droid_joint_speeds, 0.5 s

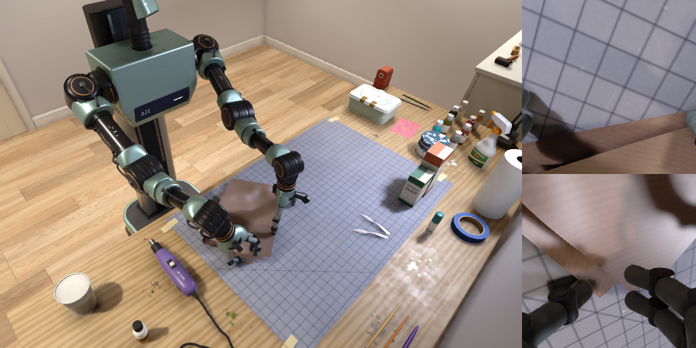R joints 55 -3 52 19 -93 -74, 707 -121 26, 20 37 -91, 13 91 40, 25, tips 0 -22 146, 12 20 146, -12 20 146. L joints 65 -16 33 -7 -98 123, 671 75 15, 0 1 -100, 34 -94 -1, 124, tips 0 71 146, 12 -70 147, -12 -70 147. Torso joints 551. Camera 1114 -515 916, -49 52 -70, 70 71 4

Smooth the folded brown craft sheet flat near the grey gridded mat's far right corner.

[0.16, -0.04, -0.30, 0.01, 0.07, 0.01, 0.80, 0.000, 0.000, -0.002, 0.000, 0.000, 0.000, 0.000, 0.000, 0.000, 0.00, 0.00, 0.00, 0.00, 0.00, 0.00, 0.03, 0.000, 0.000, 0.000, 0.000, 0.000, 0.000, 0.000, 0.000, 0.000, 0.000]
